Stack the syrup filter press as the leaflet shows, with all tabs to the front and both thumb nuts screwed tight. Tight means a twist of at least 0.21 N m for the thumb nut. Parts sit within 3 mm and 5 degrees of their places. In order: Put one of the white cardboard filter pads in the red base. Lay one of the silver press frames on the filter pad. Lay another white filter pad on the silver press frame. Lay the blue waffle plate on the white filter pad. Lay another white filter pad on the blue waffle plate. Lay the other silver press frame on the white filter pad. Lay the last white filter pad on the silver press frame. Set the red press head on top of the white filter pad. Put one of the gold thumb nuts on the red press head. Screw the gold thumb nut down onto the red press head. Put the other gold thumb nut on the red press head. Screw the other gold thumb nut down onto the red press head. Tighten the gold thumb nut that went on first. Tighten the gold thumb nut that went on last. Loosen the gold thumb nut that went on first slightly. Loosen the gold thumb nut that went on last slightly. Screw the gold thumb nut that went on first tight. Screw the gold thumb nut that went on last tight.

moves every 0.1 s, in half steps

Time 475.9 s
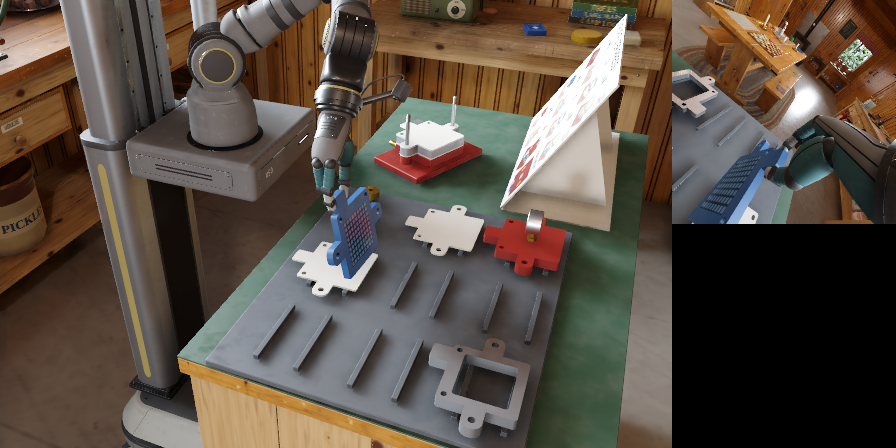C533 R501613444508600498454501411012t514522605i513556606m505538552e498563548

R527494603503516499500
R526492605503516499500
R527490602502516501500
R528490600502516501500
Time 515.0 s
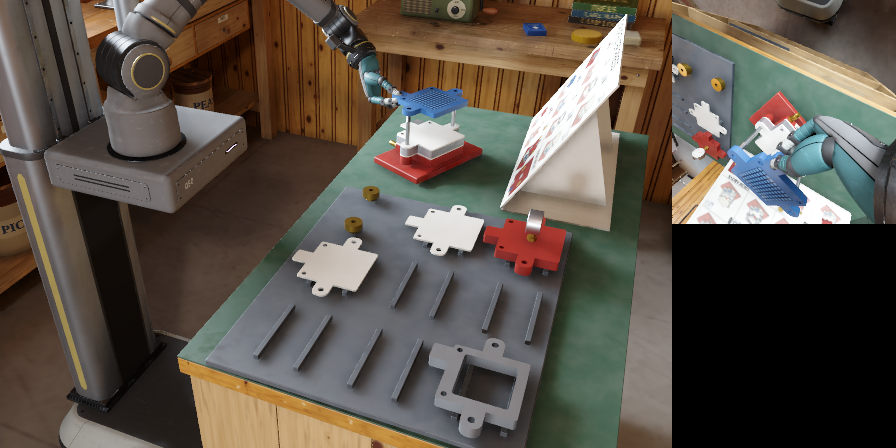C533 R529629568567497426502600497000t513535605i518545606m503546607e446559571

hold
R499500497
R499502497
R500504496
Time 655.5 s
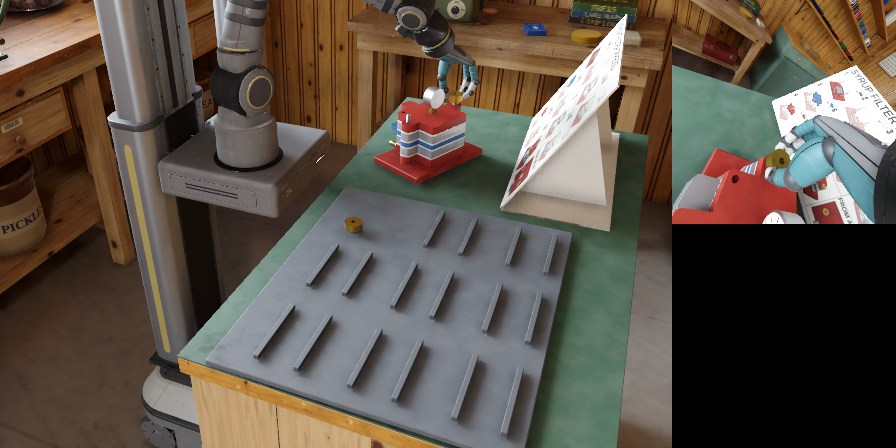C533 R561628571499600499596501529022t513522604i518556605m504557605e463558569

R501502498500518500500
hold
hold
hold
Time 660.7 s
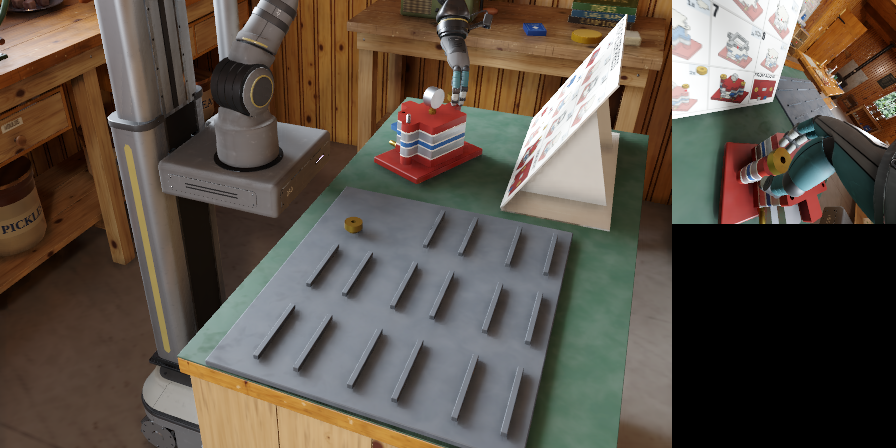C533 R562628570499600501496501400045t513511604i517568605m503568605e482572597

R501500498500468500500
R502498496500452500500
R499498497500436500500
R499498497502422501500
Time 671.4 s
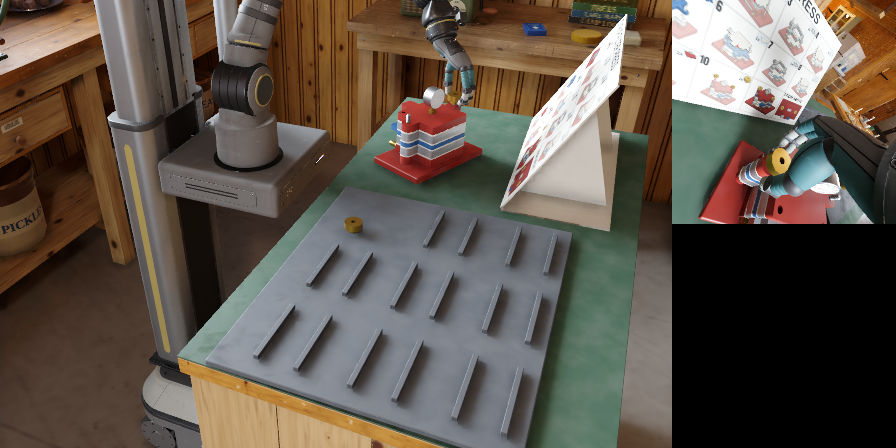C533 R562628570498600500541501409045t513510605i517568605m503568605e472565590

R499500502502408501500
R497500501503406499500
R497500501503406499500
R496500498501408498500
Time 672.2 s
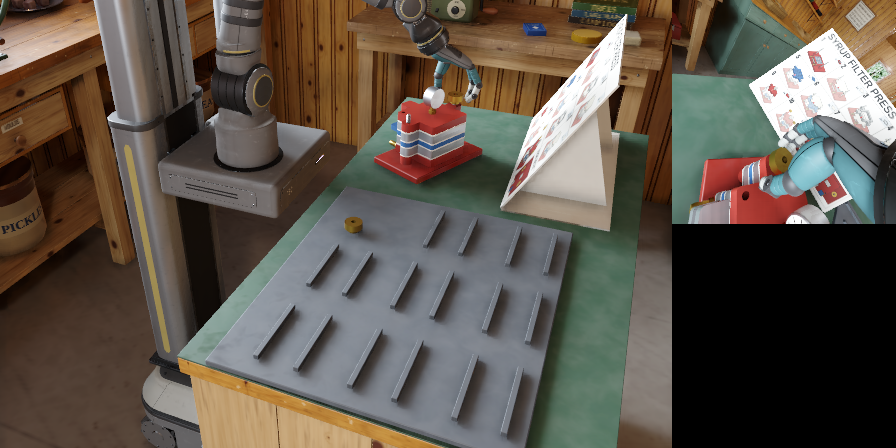C533 R561629571498600499600502494045t513510605i517568605m503568605e460558568

R500496496500416500500
R501496498501412498500
R503496499503408499500
R503496499503406497500e574520546
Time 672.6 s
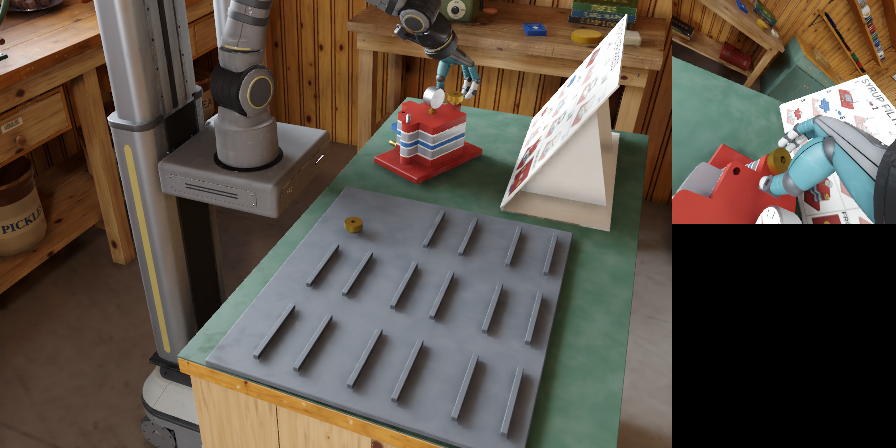C533 R560628571499600498590502543045t513510605i517568605m503568605e465559572

R502498496503406499500
R499500497503406499500
R500500496500406500500
R498502495500406500500
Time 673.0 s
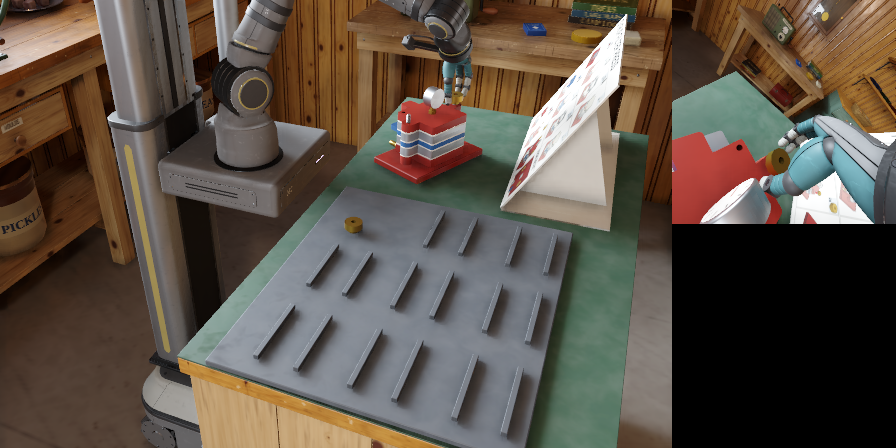C533 R560628571501600498548502588045t513510605i517568605m503568605e480564577

R498502495502406501500
R498502495502406501500e578552491
R500500496502406501500
R499500497500412500500
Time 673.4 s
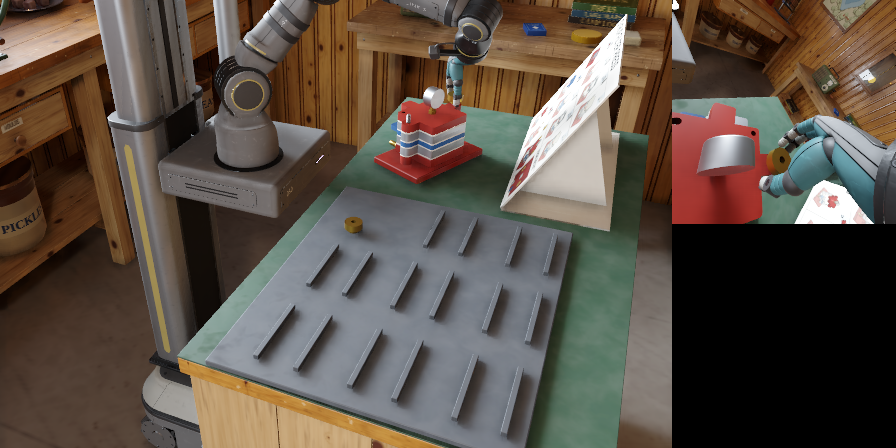C533 R560628570502600499494501600045t513510605i517568605m503568605e493572575

R499500497500422500500
R499500497500436500500
R501500498501452503500
R501500498501470503500
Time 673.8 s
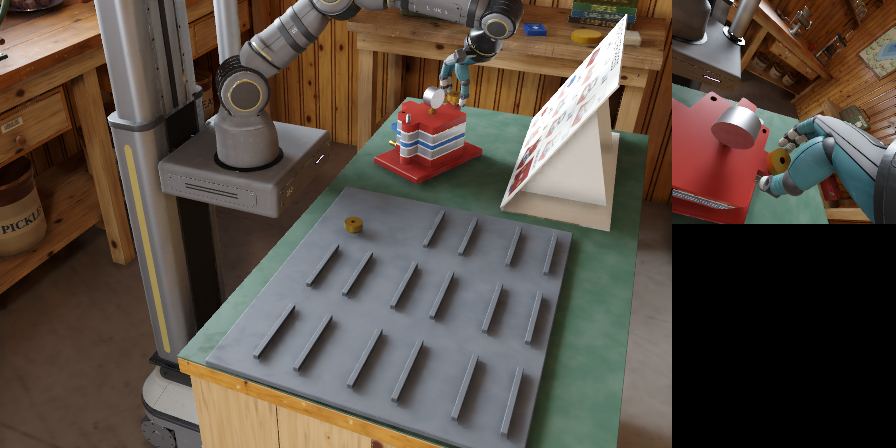C533 R560628570502600499461501592045t513510605i517568605m503568605e500579573

R501500498500484500500
hold
hold
hold
Rt500504500i500496500m500496500
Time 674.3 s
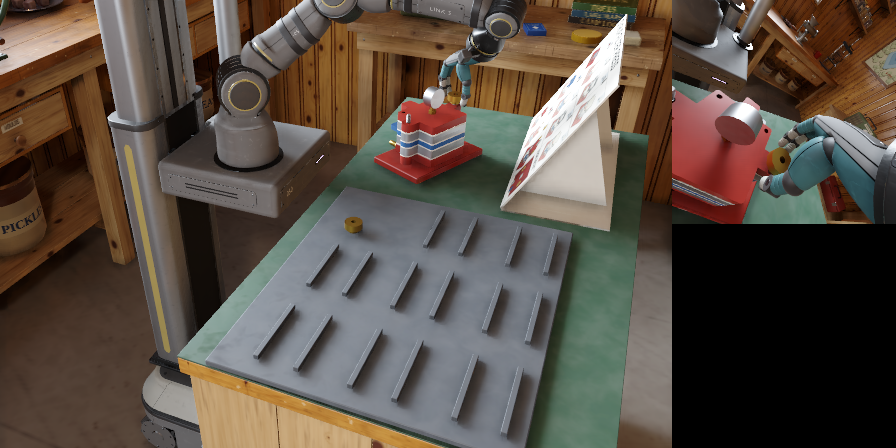C533 R560628570502600500454501589045t513510605i517568605m503568605e502580573

Rt500505500i500495500m500495500
hold
Rt500505500i500495500m500495500
Rt500505500i500495500m500495500
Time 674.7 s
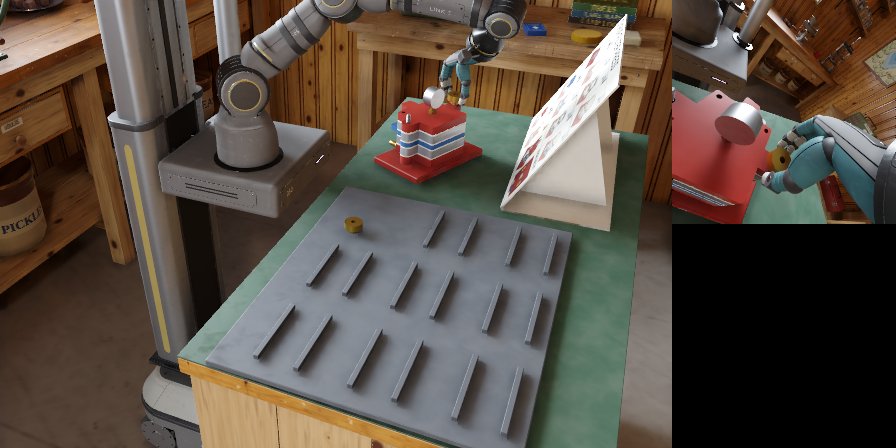C533 R560628570502600500454501589034t513516605i517562605m503562605e502580573

Ri500495500
Rt499505500i500495500m500495500
Rt499505500i500495500m500496500
Rt500505500i501500500m500495500
Rt500505499i500496499m500499500
Rt501513496i500491497m500497498
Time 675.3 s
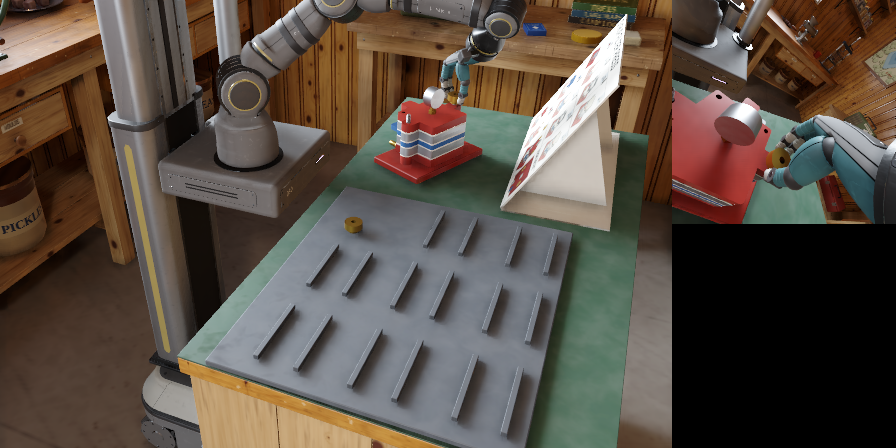C533 R560628570502600500454501589024t513521605i518557605m503558605e502580573

Rt502520493i499486496m500494497
R499500497500504500500
R500498500500510500500t501519494i499486496m500492498
R500498500500520500500
R500498500500532500500
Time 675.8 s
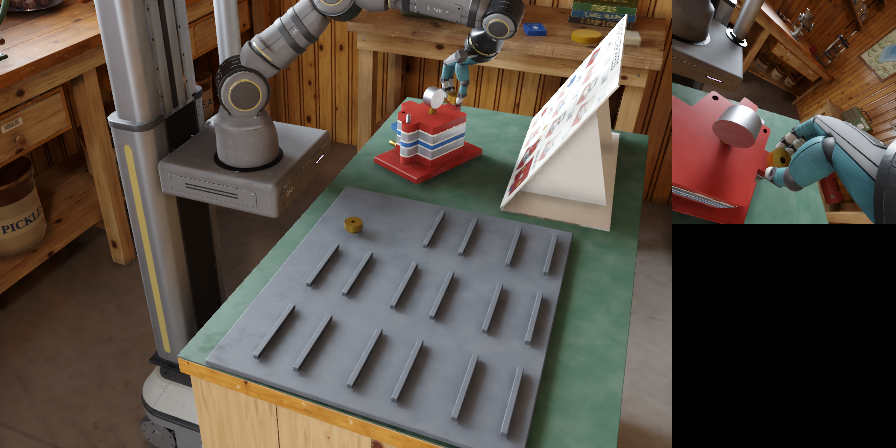C533 R560629570502600499461501592023t513522604i518556605m503557605e501580573

R500498500500546500500
R501498498500556500500
R501498498500564500500
R501498498500568500500
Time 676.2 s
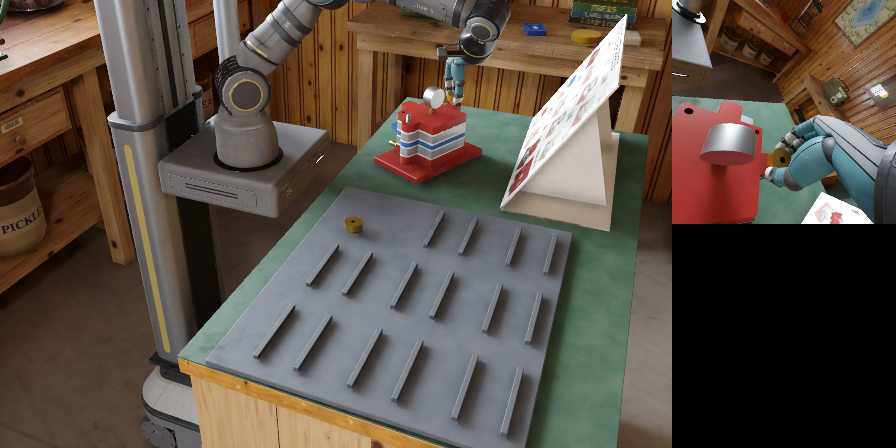C533 R560629570501600499493501600023t513522604i518557605m503557605e495574574

R501498498500570500500
R501498498500568500500e449464512
R500498500500568500500
R500498500500568500500
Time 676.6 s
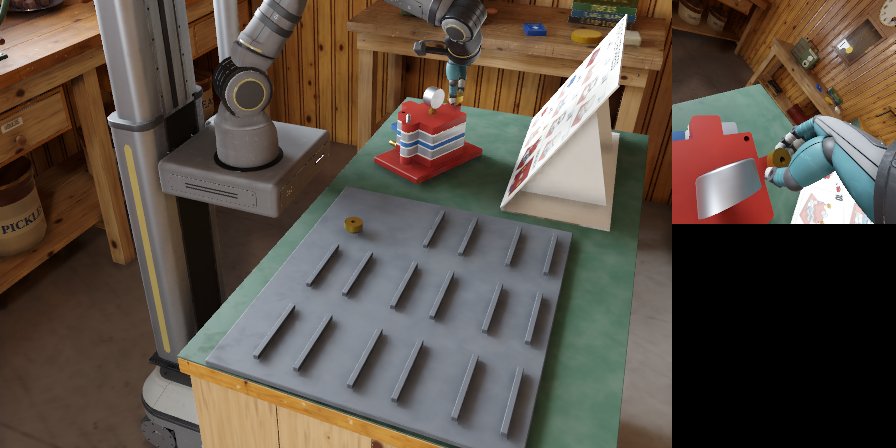C533 R560629571500600498533501594022t513522604i518556605m503557605e487568576

R500500500501570498500
R500500500500568500500
R500500500500568500500
R502500501500568500500
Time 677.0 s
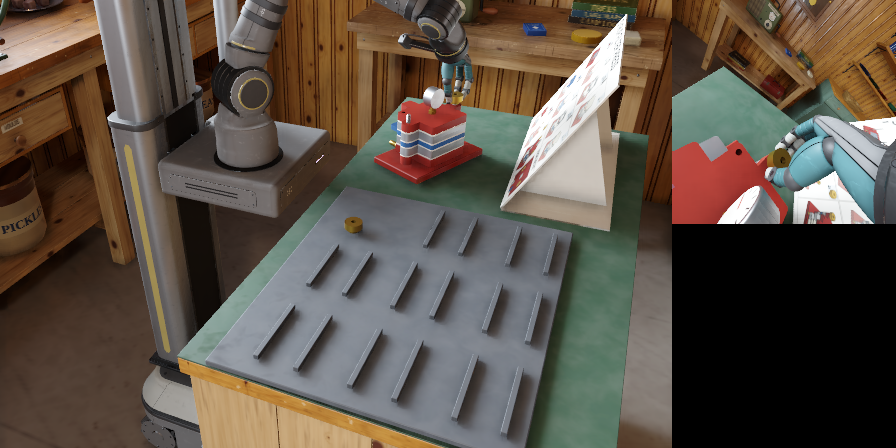C533 R560629571500600499568501573022t513522604i518556605m503557605e476562575

R502500501500568500500
R503500499500568500500
R503500499500570500500
R501500498500570500500
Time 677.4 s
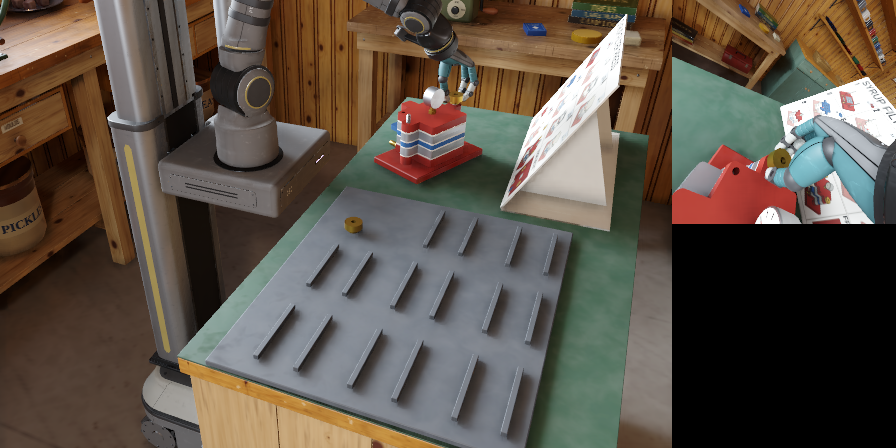C533 R561629571499600498592502540022t513522604i518556605m503557605e466559572

R501500498500570500500
R503500497500568500500
R503498499500568500500
R503498499500568500500
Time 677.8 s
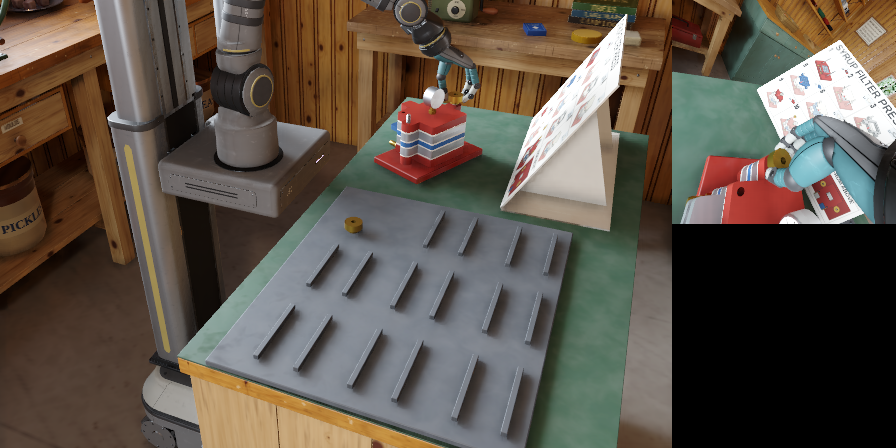C533 R561629571498600499600502500022t512522604i518556605m503557605e461558568

R503498497500570500500
R503498497500570500500
R502498496498570499500
R502498496499570497500e516506542
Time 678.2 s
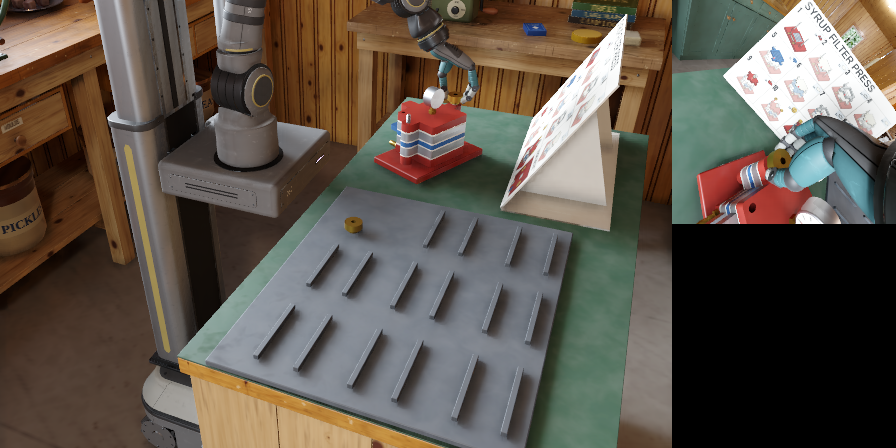C533 R562629571498600499592502461022t512522604i518556605m503557605e461558570

R502500496498570499500
R502498496500570500500
R500500496500570500500t503519494m501492497
R500500496500570500500
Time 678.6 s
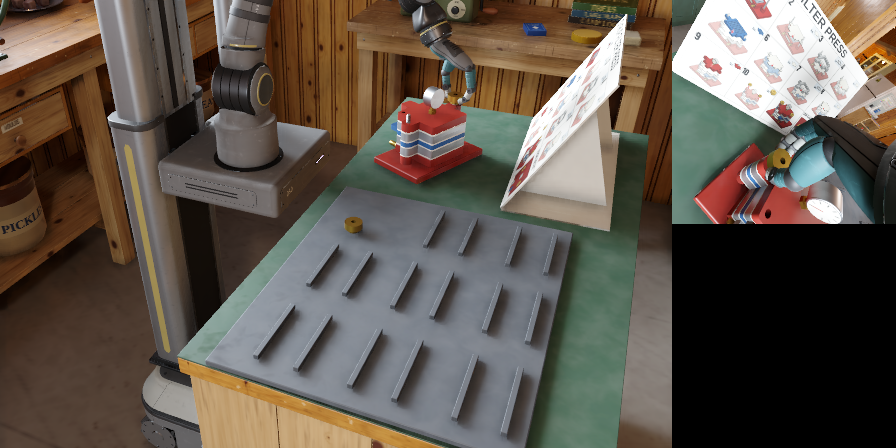C533 R562629571498600500568501427022t513522604i518556605m503557605e465560581

R500500496500570500500
R500500496500570500500
R500498496500568500500
R500498496500568500500
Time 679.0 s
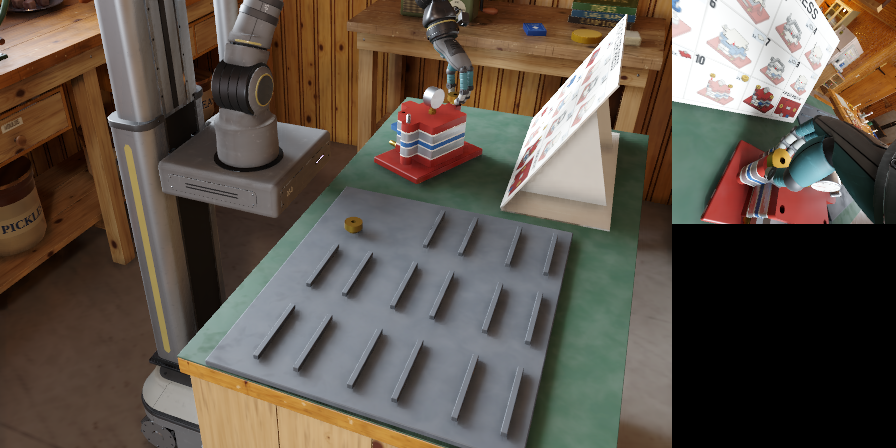C533 R562629570499600501533501406022t514522604i518556605m503557605e472565592

R500498496500566500500
R500498496500562500500
R499498497500554500500
R499498497500542500500
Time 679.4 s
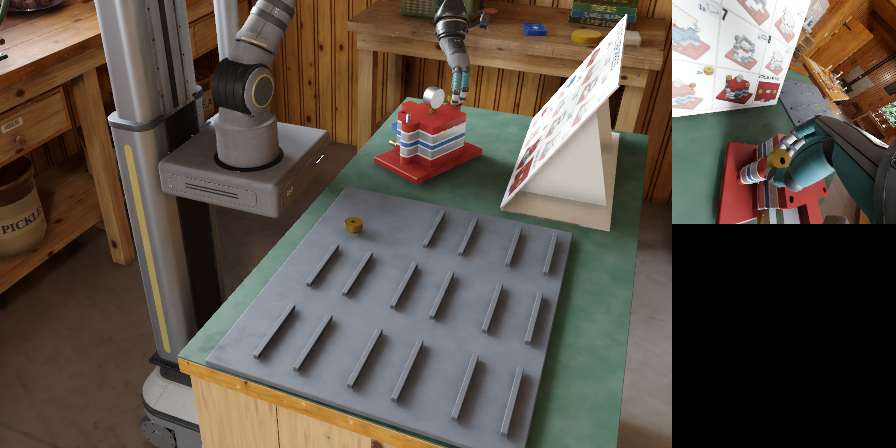C533 R562629569499600501498501400022t514522604i518556605m503557605e480572598

R499498497500530500500
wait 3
Rt501518495i499489497m501493497
Rt500508498i499495499m500497499
Rt500499500i500501500m500501500
Rt500499500
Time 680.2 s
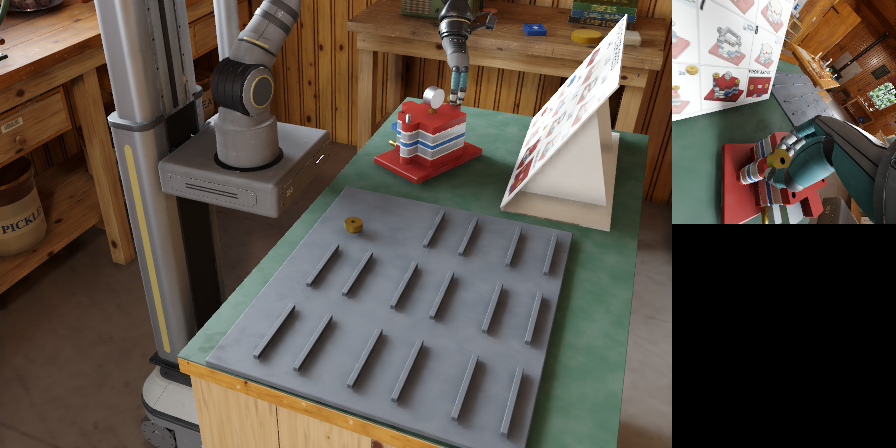C533 R562629569499600501488501401024t513521604i518557605m503558605e483574599

Rt500499500i500502500m500502500
Rt500498500i500502500m500502500
Rt500496500i500504500m500504500
Rt500490500i500510500m500509500
Rt500492500
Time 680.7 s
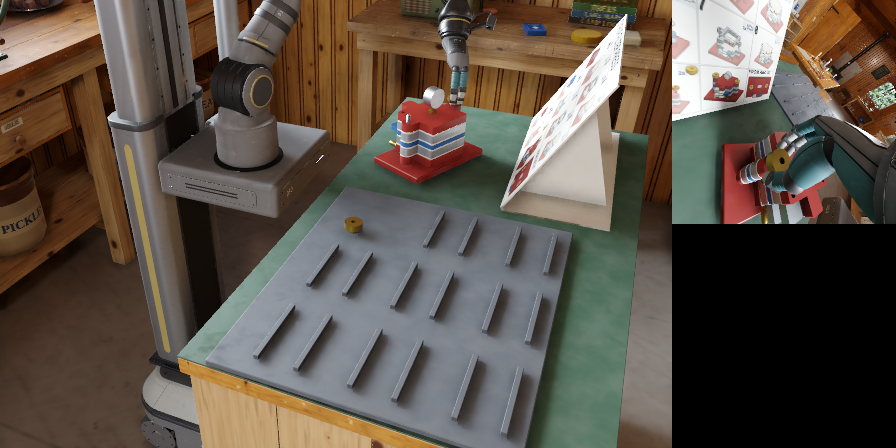C533 R562628569499600501488501401034t513516605i518562605m503563605e483574599

Ri500506500
hold
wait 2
R501500498500492500500t499500500
R501500498500482500500
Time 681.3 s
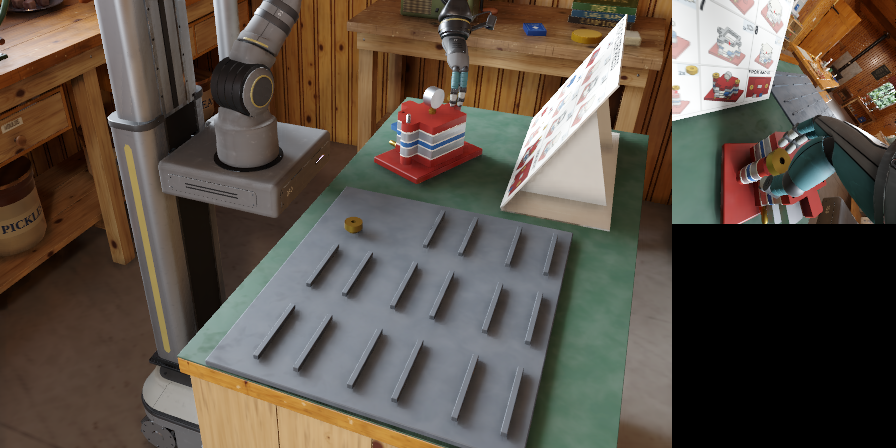C533 R562629569499600501489501401045t513510604i518568605m503568605e483574599

R501500498500464500500
R500498500500446500500
R498498499500430500500
R497498501500416500500
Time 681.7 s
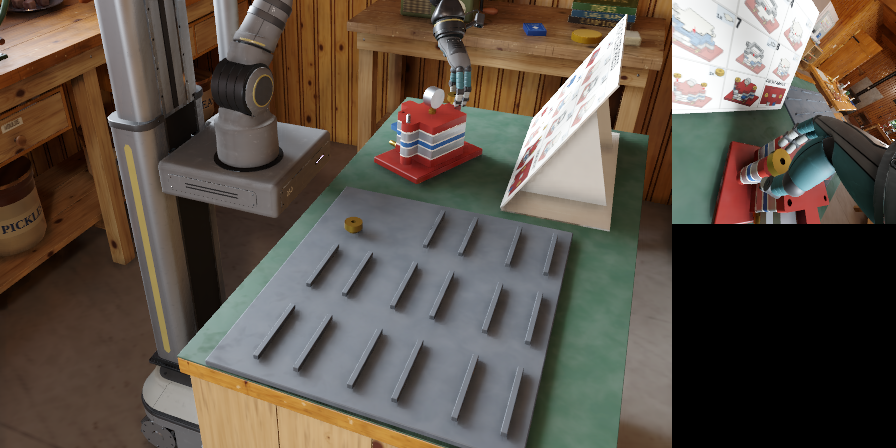C533 R562628570499600501517501401045t512510604i518568605m503568605e477569596

R500498500500410500500
R500500500500406500500
R498500499500406500500
R496500500502406501500
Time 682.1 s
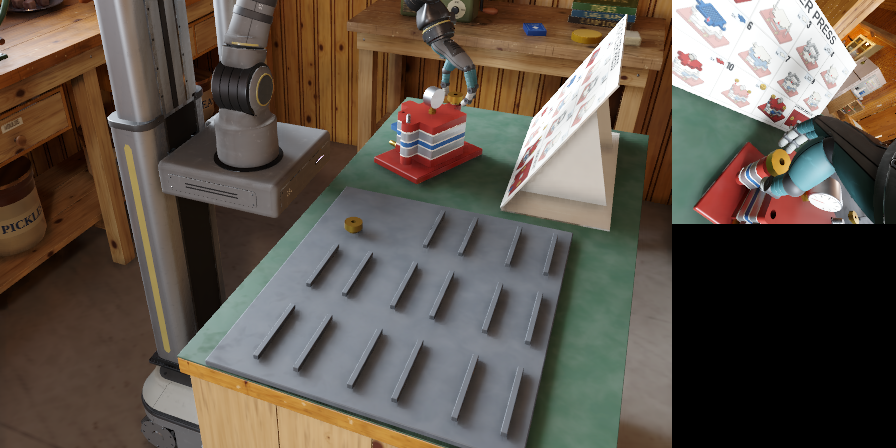C533 R562628570498600499565501424045t512510604i518568605m503568605e467561583

R496500500502406501500
R496500498501406498500
R497498497501408498500
R498498499500412500500
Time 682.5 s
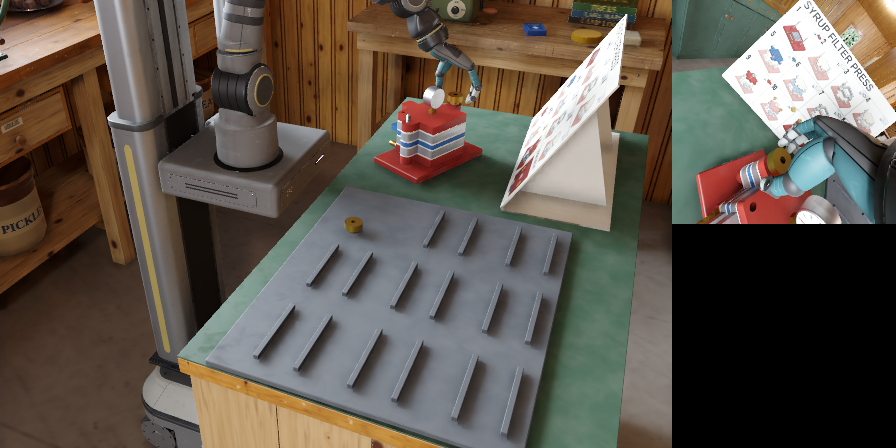C533 R561629571498600499596501471045t512510604i518568605m503568605e461558569

R499498497500416500500
R499500497500418500500
R500498496500416500500
R501496498501410498500
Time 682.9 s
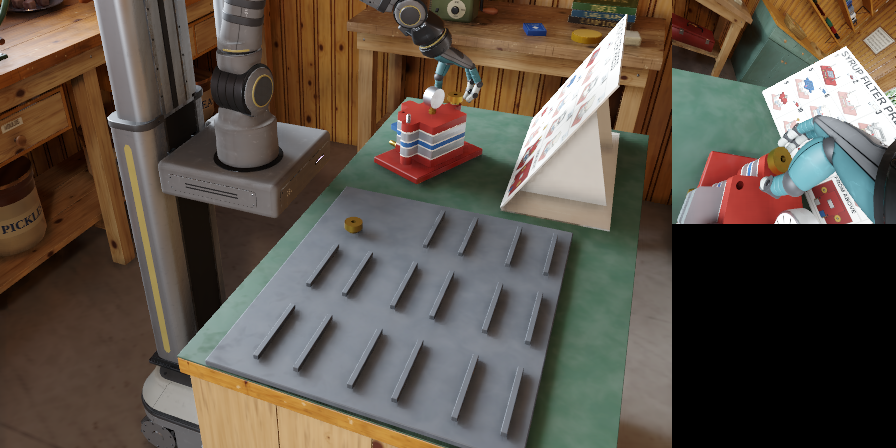C533 R560629571498600498598502519045t512510604i518568605m503568605e462558569

R501496498503406499500e562516549
R501496498503404497500
R501498498503404499500
R501500498503404499500
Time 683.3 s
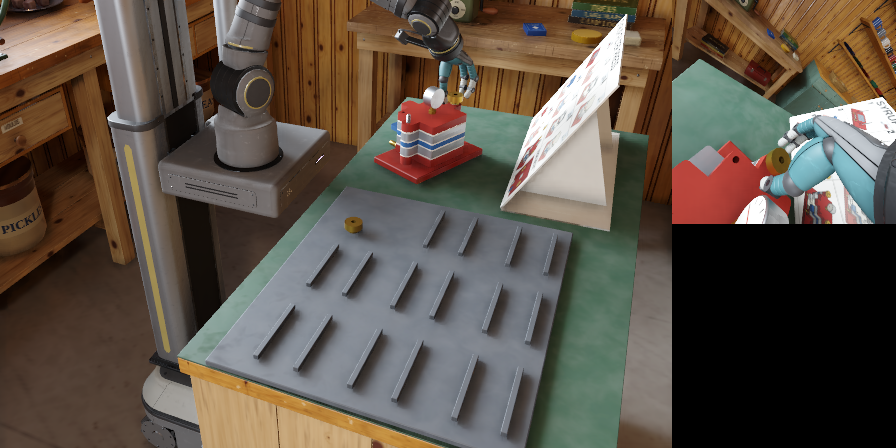C533 R560628571500600498578502563045t512510604i518568605m503568605e473561576

R499502497502404501500
R499502497502404501500
R500502496500404500500e583550495
R500502496500404500500
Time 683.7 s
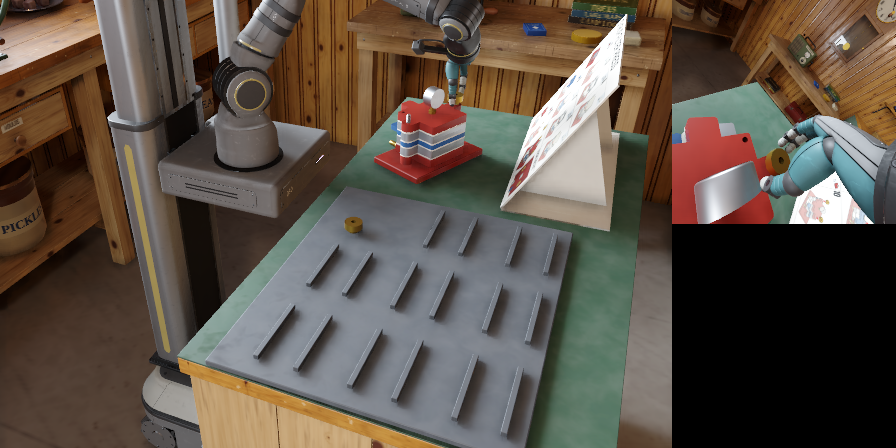C533 R560628570501600498525501597045t512510604i518568605m503568605e488569576

R500502496502406501500
R500500496501414503500
R499500497502426501500
R499500497500442500500
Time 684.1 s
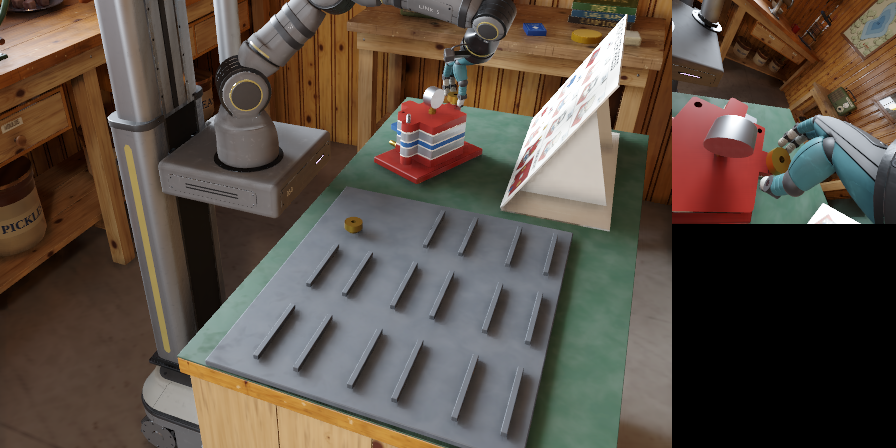C533 R560628570501600499473501596045t512510604i518568605m503568605e499577574

R499500497500458500500
R501500498500476500500
hold
hold
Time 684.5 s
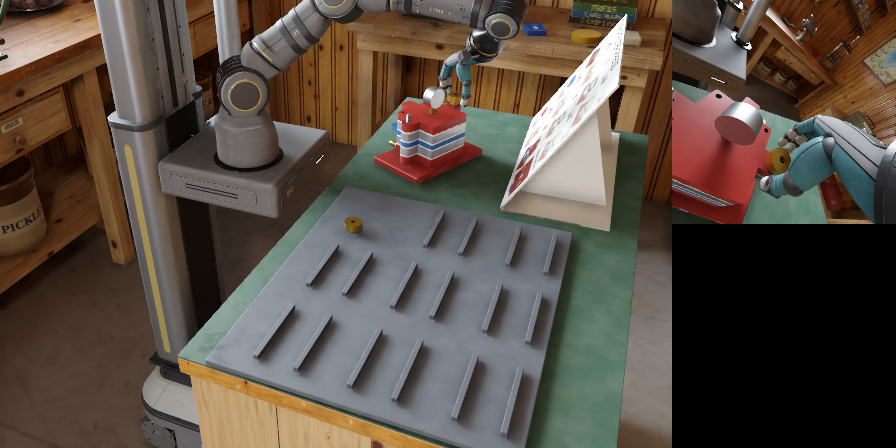C533 R560629570502600500455501589045t512510604i518568605m503568605e502581573

hold
R499500497500500500500t500504500i500497500m500497500
Rt500505500i500495500m500495500
Rt500505500i500495500
Rt500505500i500495500m500495500
Rt500504500i500495500m500495500
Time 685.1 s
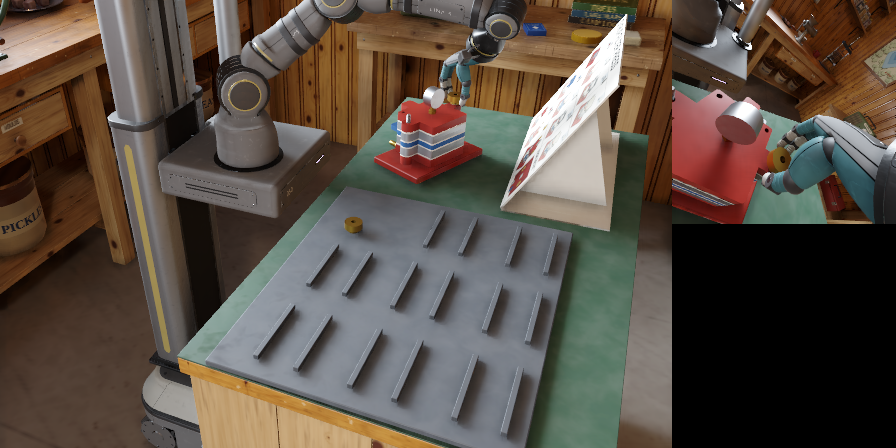C533 R560629570502600500455501589035t513515605i518563605m503563605e502581573

Rt500504500i500495500m500495500
Rt500504500i500495500m500495500
Rt500504500i500499500m500495500
Rt500504500m501500500
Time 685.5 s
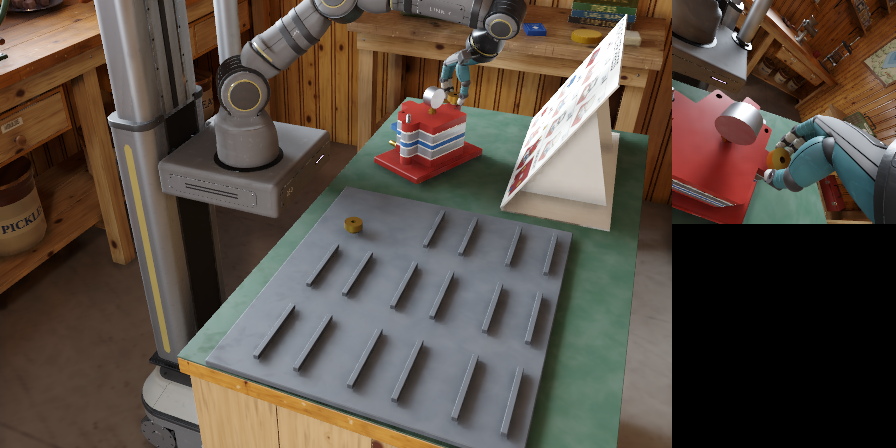C533 R560629570502600500455501589027t513520605i518559606m503559606e502581573

Rt500501500i500498500m500499500
Rt501508498i499492498m500496498
Rt501515496i499487497m500493498
R499498497500502500500t502520494i499485495m501491497
R500498500500508500500
R500498500500518500500i499486496m501491497
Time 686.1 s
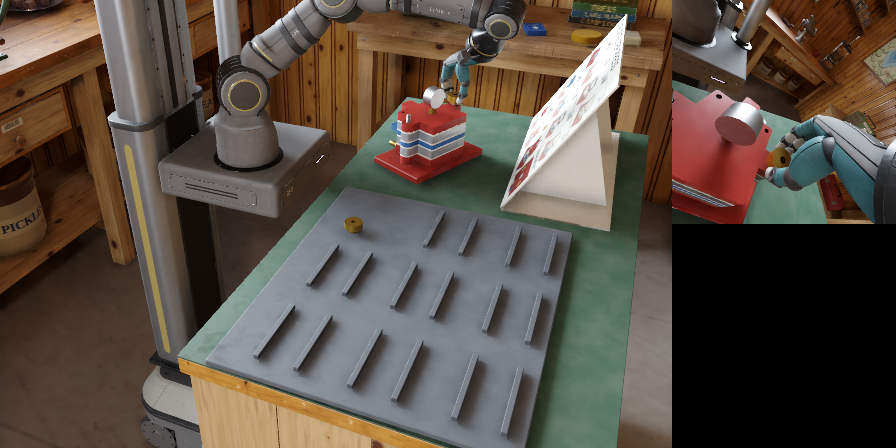C533 R560629570501600500456501590023t513522604i518557605m504558605e501580573

R500498500500532500500
R500498500500544500500
R498498499500556500500
R498498499500562500500
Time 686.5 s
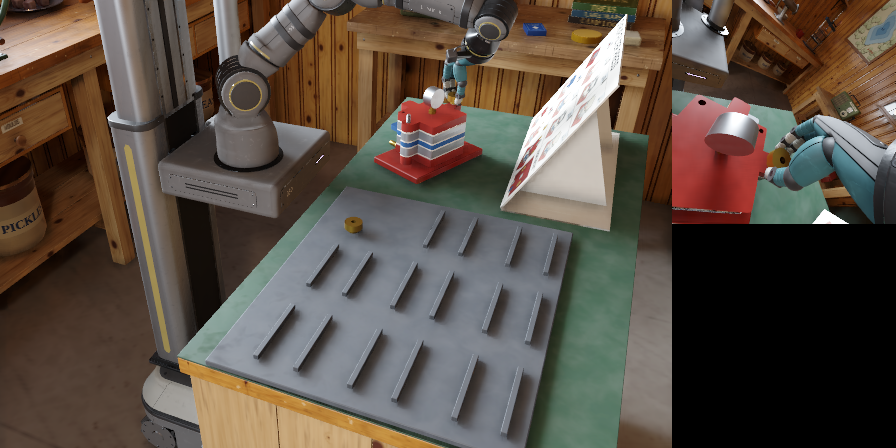C533 R560629570501600499477501597023t513521604i518556605m504558605e497576573

R500498500500568500500
R500498500500568500500e452464514
R502498501500570500500
R502498501500568500500
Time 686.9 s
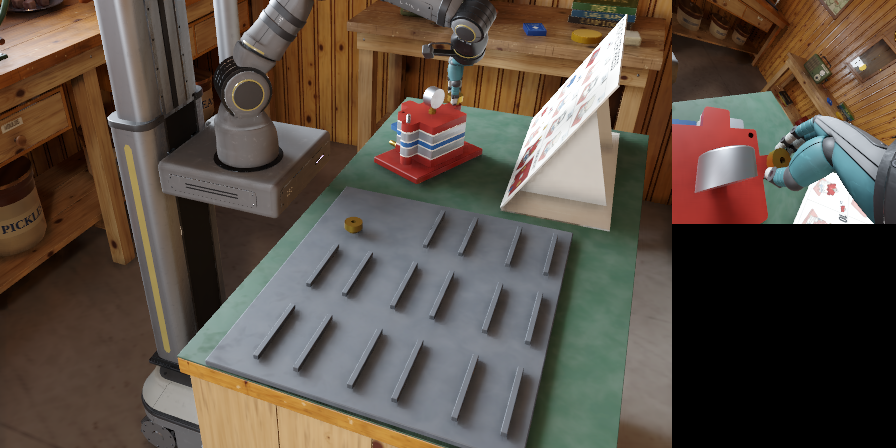C533 R560629570501600499512501599023t513521604i518556605m504557605e489570575

R500498500501568498500
R500498500501568498500
R500498500500568500500
R501498498500568500500
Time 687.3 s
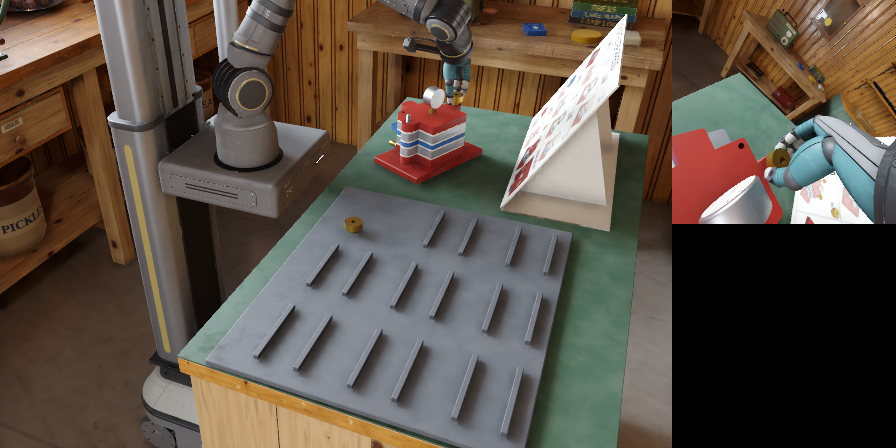C533 R560629571501600498551501586023t513521605i518556605m504557605e479564576

R501498498500568500500
R501498498500568500500
R501498498500570500500t501520493
R501500498500570500500
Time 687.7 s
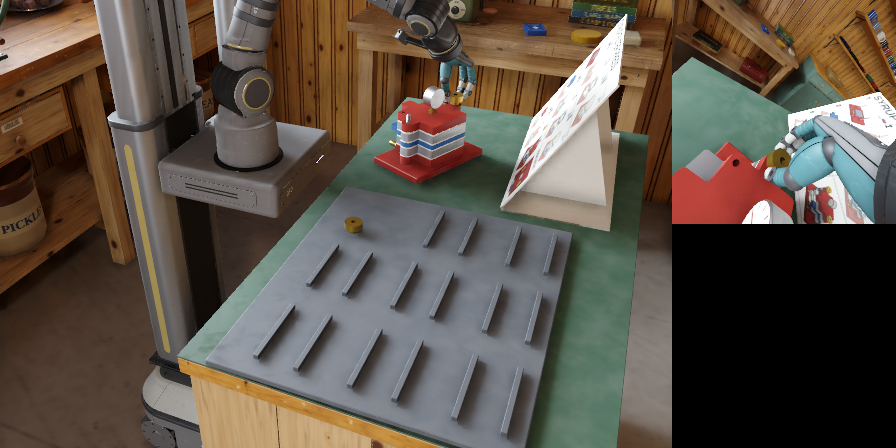C533 R561629571499600498581502559023t513521605i518556605m504557605e469560573

R501500498500568500500
R503498499500568500500
R503498499500568500500
R503498499500568500500
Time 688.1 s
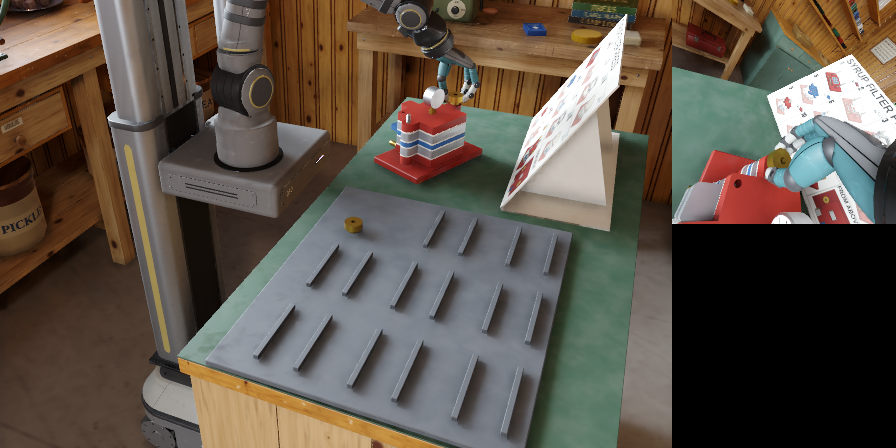C533 R561629571498600498599502516022t513522604i518556605m504558605e462558569

R503498499501570498500
R503498499501570498500
R503498499500570500500
R503498499498570499500
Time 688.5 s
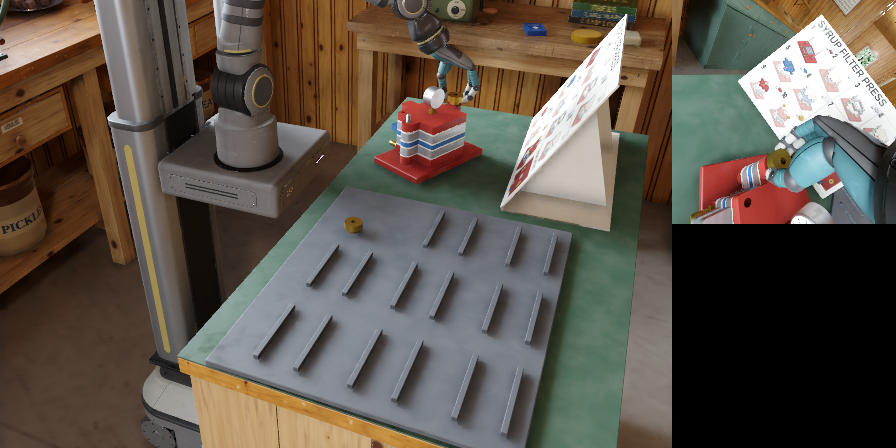C533 R561629571498600500598501481022t512522604i518556605m504558605e461558569

R503498499498570499500e517504547
R501498498498570499500
R501498498500570500500
R502498496500570500500
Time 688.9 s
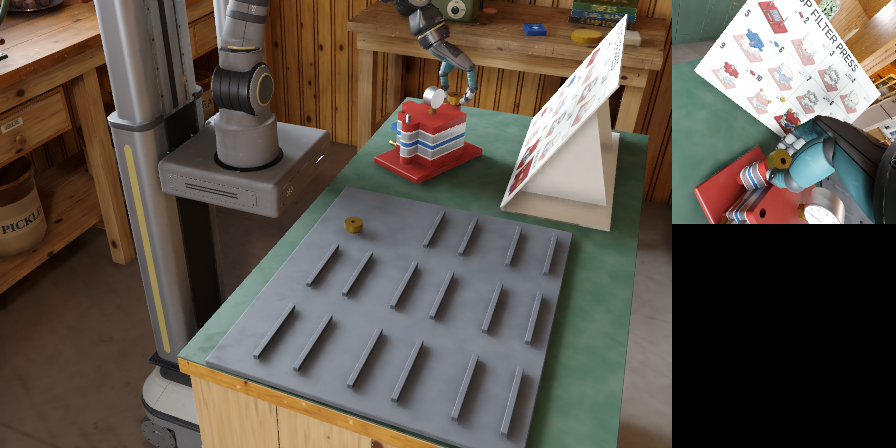C533 R562629571499600500580501440022t512522604i518556605m504558605e464559577

R502498496500570500500
R502498496500570500500
R502498496500570500500
R500498496500570500500t504520494m500492497
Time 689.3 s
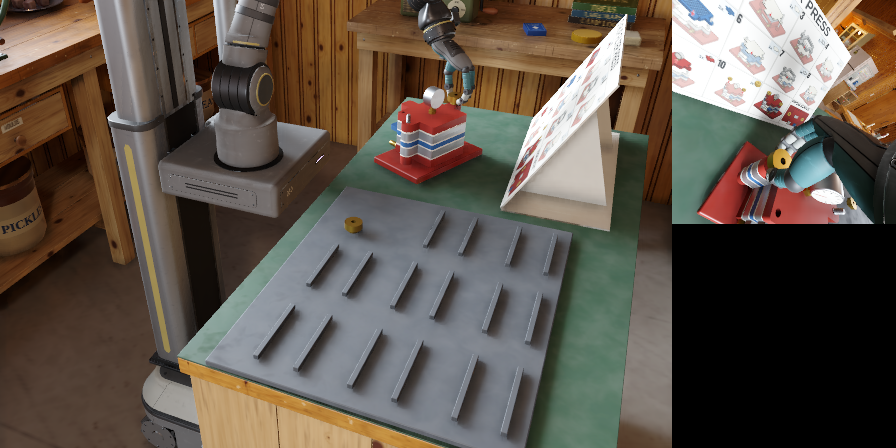C533 R562629570499600500548501412022t512522604i518556605m504558605e470564589

R500498496500568500500
R500498496500566500500
R499498497499562502500
R499496497499556502500
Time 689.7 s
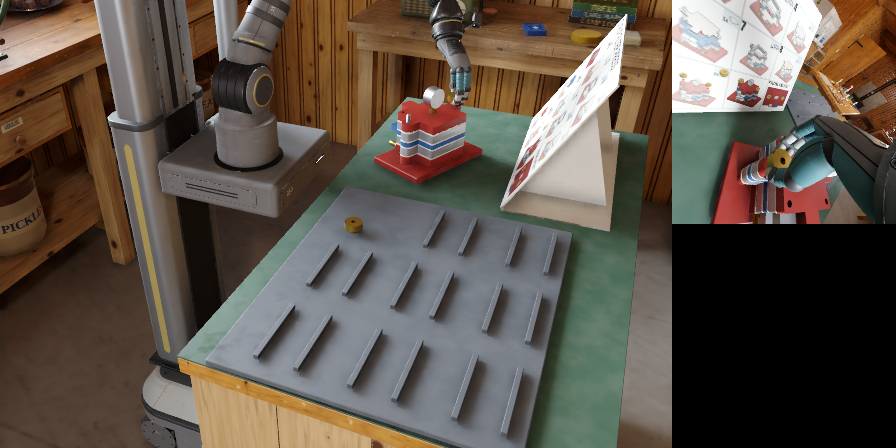C533 R562629570499600501510501401022t513522604i518556605m503558605e478570597

R501498498500544500500
R501498498500530500500
R501498498502516501500
R501498498502508501500
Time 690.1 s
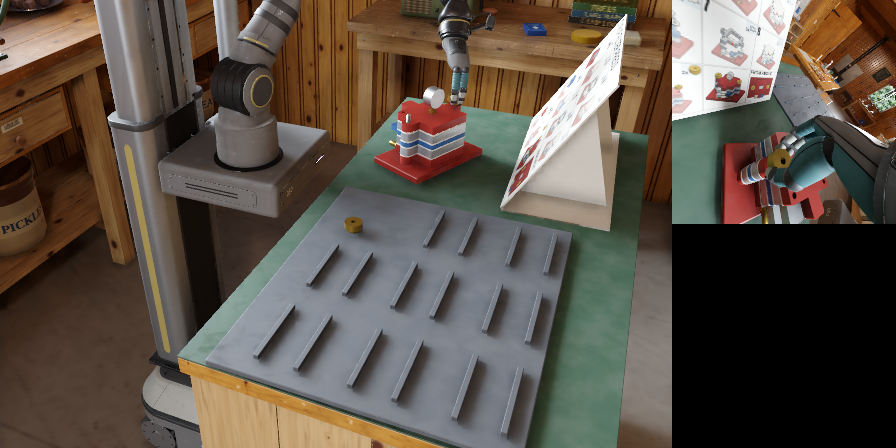C533 R562629569499600501489501401022t513522604i518556605m503558605e484575599

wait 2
Rt502518495i500488497m500492498
Rt501509498i500494499m500496499
Rt500499500i499500500m501500500
Ri499501500m500501500
Rt500499500i500502500m500502500
Rt500498500i500502500m500502500
